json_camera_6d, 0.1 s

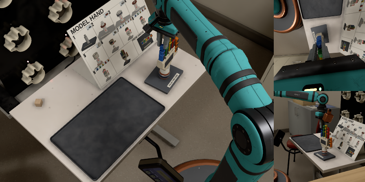R 99 -180 1160, 1 59 81, -83 -44 33, 16. Camera 1089, -1 -58 -81
{"arm": {"position": [0.099, -0.180, 1.160], "rotation": [-0.553, 0.679, -0.482, -0.833, -0.442, 0.333], "gripper": 0.016}}

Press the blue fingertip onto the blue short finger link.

{"arm": {"position": [0.100, -0.176, 1.164], "rotation": [-0.553, 0.679, -0.482, -0.833, -0.442, 0.333], "gripper": 0.009}}
